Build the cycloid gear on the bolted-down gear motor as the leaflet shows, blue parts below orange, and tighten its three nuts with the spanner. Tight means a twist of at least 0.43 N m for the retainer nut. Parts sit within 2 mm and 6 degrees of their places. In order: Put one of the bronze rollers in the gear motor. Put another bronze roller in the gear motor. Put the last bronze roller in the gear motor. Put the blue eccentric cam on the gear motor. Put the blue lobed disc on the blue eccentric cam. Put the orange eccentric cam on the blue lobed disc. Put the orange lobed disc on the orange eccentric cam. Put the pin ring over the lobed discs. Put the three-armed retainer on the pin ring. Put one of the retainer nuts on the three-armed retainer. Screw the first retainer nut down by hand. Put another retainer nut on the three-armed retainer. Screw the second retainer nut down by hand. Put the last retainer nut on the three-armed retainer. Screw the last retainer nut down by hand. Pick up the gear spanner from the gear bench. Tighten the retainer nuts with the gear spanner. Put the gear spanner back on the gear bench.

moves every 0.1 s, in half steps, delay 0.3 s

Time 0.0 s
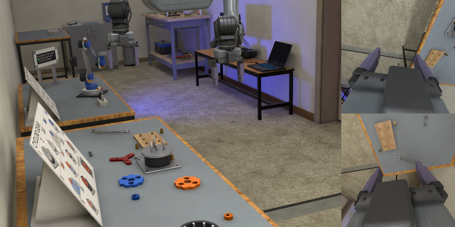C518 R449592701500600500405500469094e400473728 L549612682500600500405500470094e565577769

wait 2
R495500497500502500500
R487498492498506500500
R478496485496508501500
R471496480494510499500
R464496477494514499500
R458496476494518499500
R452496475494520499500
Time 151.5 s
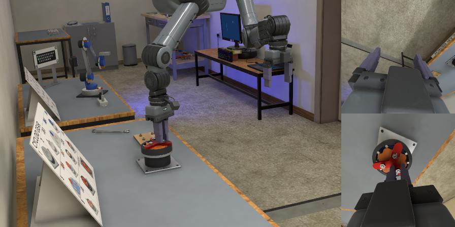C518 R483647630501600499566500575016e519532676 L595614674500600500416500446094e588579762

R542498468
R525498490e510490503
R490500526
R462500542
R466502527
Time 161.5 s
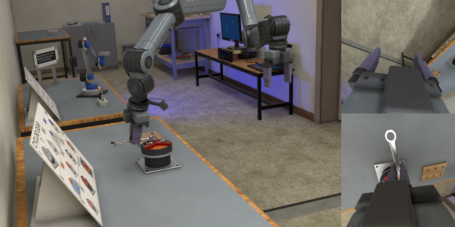C518 R460644626481596522460471587013e497541669 L595614674500600500416500446094e588580762

R498506502479498481500
R496506503475498479500
R496506503475498479500
R498504500482498486500
R500502500
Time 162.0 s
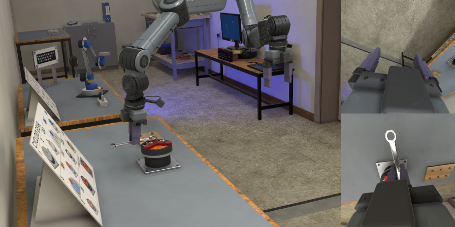C518 R460645626491599511458486590013e502540671 L595614674500600500416500446094e588580762

R500502500498498500500
R500504500500500500500
R497504507500512500500
R494500513500524500500
R494498517500528500500
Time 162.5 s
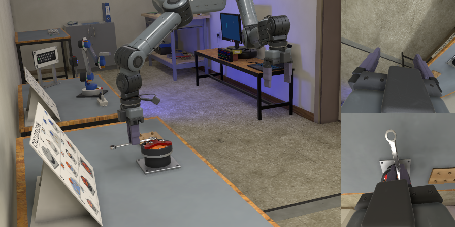C518 R460646626500600500457500590013e505540672 L595614674500600500416500446094e588580762

R495498519500528500500
R495500519502530500500
R497500521502530500500
R497500519502528500500
R498500516502524500500e499486496
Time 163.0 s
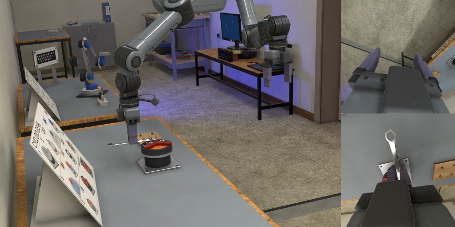C518 R458647630499600500478500598013e506539672 L595614674500600500416500446094e588580762

R500500512502516500500
hold
hold
hold
R500500500500496498500
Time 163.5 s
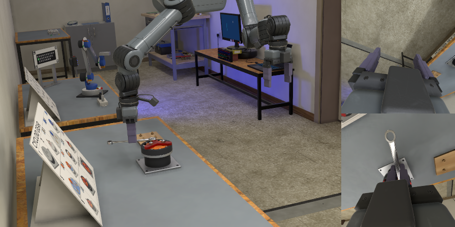C518 R458647633499600500496500600013e507537671 L595614674500600500416500446094e588579762

R499500496500490498500
R495498493502492500500
R487498492
R481496493500498500500
R485490492
R497478492
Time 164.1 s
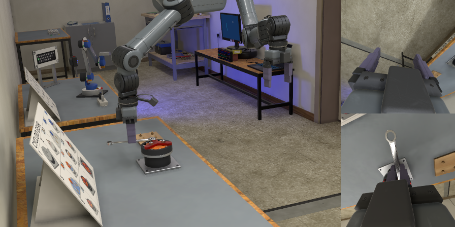C518 R457647632500600501491499600013e506537671 L595614674500600500416500446094e588579762

R509468491498496500500
R520476485499474504500
R530490482499452510500
R539498476500444512500
R544500471500442512500
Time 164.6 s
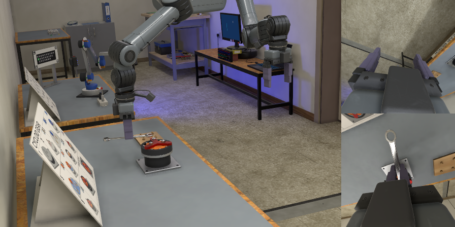C518 R456641630499600499487500599013e505535670 L595614674500600500416500446094e588579762

R544498467502440514500
R544500469504440514500
R546500469504442514500e525510517
R546500469504442514500
R546498467506442515500
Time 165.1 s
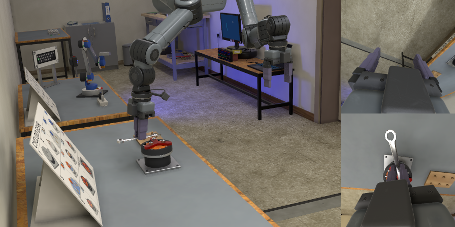C518 R467641622488599497437494577013e515539676 L595614674500600500416500446094e588579762

R546498469508442515500
R544498469510442515500
R542500472510446515500
R533508477508460511500
R520514485505474507500
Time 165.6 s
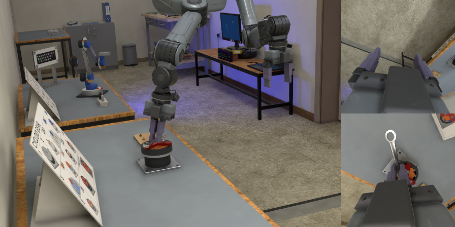C518 R480640614477597494407480530013e520543680 L595614674500600500416500446094e588580762

R507508493503488504500
R502502498500496500500
hold
hold
hold
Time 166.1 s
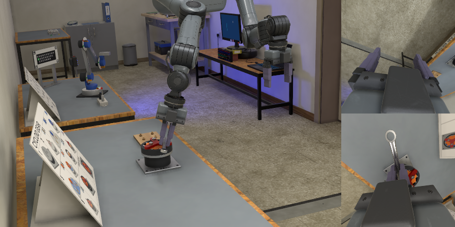C518 R486642609471595492404471502013e518546681 L595614674500600500416500446094e588580762

R500506500
R500512500502502500500
R498510498
R495502497
hold
R496500501500500498500
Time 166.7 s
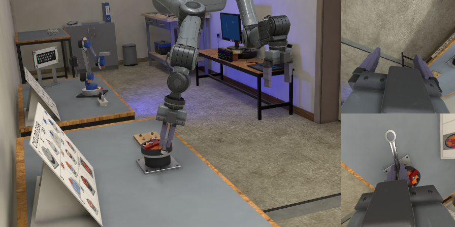C518 R486644609472596493404472502013e517546680 L595614675500600500416500446094e588580762

R496502499504500485500
R496506499508500473500
R496506499509500466500
R498504498507498467500
R500502498505498477500
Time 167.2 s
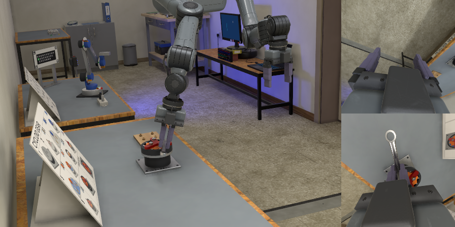C518 R485645609476597494403476502013e514546678 L595614675500600500416500446094e588580762

R502500500
R502502500500498498500
R500504500500502498500
R490502501502514500500
R482500501500528500500
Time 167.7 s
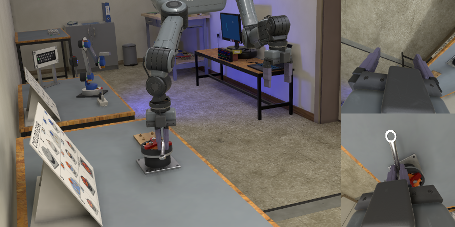C518 R485646609499600500400499502013e502544672 L595614674500600500416500446094e588580762

R478498501500534500500
R478500501500534500500e491488493
R478500503500536500500
R479498505500536500500
R480498505500532500500
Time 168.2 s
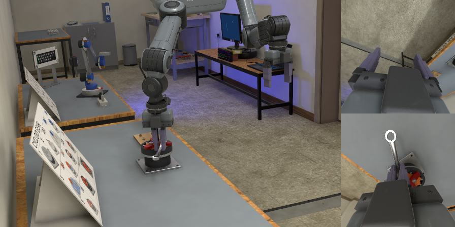C518 R482647609500600500402500519013e500544672 L595614675500600500416500446094e588580762

R482498505500526500500
R488498504500516502500
R494498501500508502500
hold
hold
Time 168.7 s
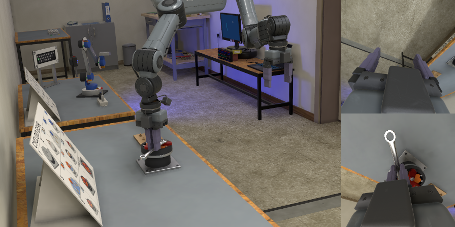C518 R477647611501600500411501545013e499542671 L595614675500600500416500446094e588579762

R500498498500498500500
R503500495500492500500
R503500490500492502500
R500498484
R497494482500498500500
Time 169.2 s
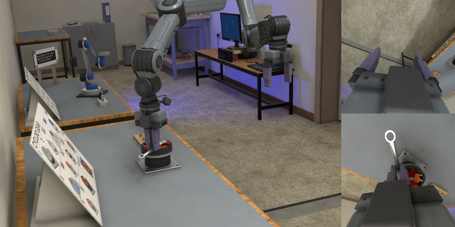C518 R477647611501600500411500545013e499542671 L595614675500600500416500446094e588579762

R497490482
R496486488499492504500
R497482496498484512500
R498486500497472523500
R494492499498462531500
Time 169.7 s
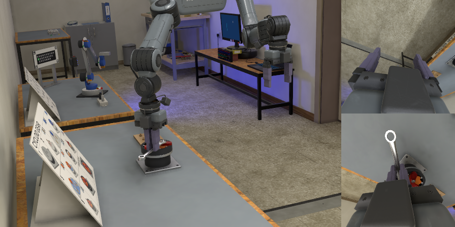C518 R476645606499600500409499542013e494542669 L595614674500600500416500446094e588579762

R492496499501460532500
R494498499502464530500
R498500498501480518500
R500500498499494506500
hold
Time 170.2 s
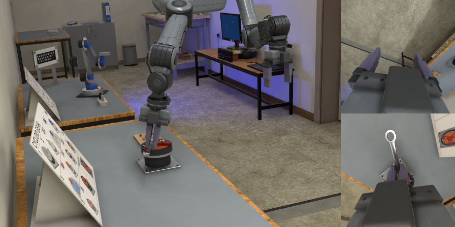C518 R475642606476597496403477512013e506544674 L595614674500600500416500446094e588579762

hold
hold
R500506500
R500514500500498500500
R498512500
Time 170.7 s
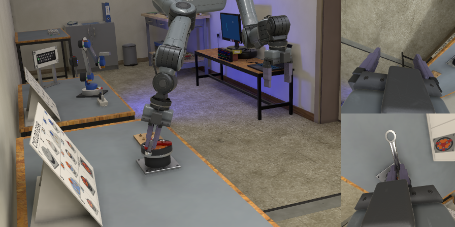C518 R475642606471596494404472507013e508546676 L595614674500600500416500446094e588579762

R496504499
R495498497
R498498498501500496500
R496502499504500485500
R496506499506500473500
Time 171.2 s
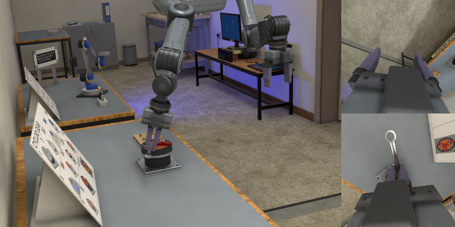C518 R474645606471596494404472506013e507547676 L595614674500600500416500446094e588579762

R496506499507500467500
R498506500507498467500
R500502500505498477500
R502500500503498490500
R502502500
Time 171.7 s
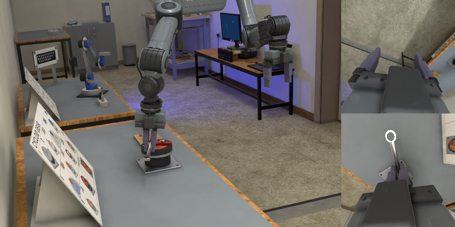C518 R474646606492600499400493506013e497545671 L595614674500600500416500446094e588579762

R500504500500502500500
R492504501500514500500
R484502502500526500500
R480500503500530500500
R480500503500532500500
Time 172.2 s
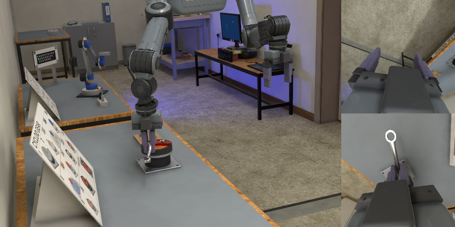C518 R474646606500600500400500507013e488544669 L595614674500600500416500446094e588579762

R480500505500534500500
R479500507500534500500
R483500507500530500500
R485500506500524500500
R490500503500516502500
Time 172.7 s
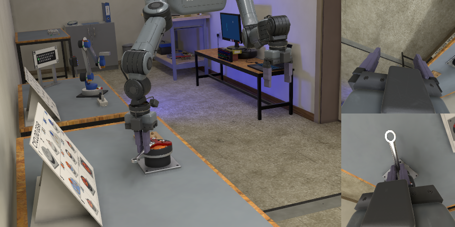C518 R469647606501600500406500535013e487544669 L595614674500600500416500446094e588579762

R494500503
hold
hold
R502500500500496500500
R506500497500490500500
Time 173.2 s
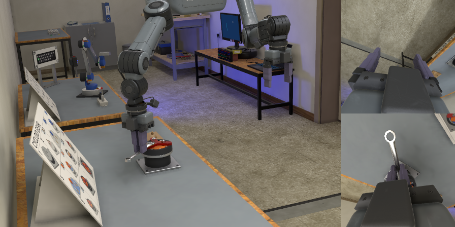C518 R466647607500600500412500547013e487544669 L595614674500600500416500446094e588579762

R505500491
R500498484
R497494480
R498490484
R494478503
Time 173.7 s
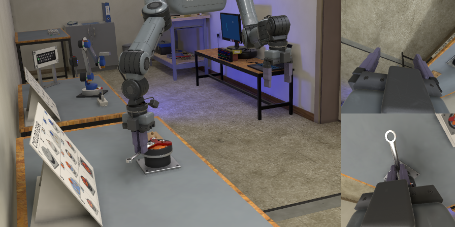C518 R467647606500600500410500543013e486544669 L595614674500600500416500446094e588579762

R493466521500504500500
R489472546500514500500
R476488572500524500500
R469498591502530500500
R468500598502530502500
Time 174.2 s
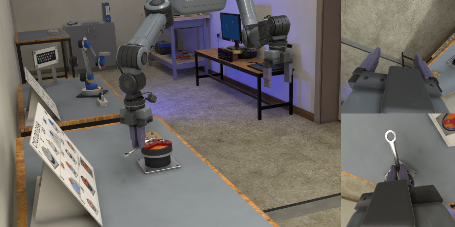C518 R465641607501600500411501546013e488541668 L595614674500600500416500446094e588579762

R466500598500530502500
R466502600502530500500e537506519
R466502600502530500500e526496510
R466500598502532500500e519496507
R468500598502532500500e510486499
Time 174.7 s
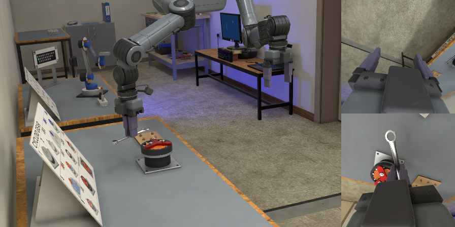C518 R457640633501600499427501568013e508544675 L595614674500600500416500446094e588579762

R468500600502530500500e501484494
R466500598500530500500e498498498
R466500600500530500500e492512501
R466500600502530500500e486518500
R468500598502530500500e477518497
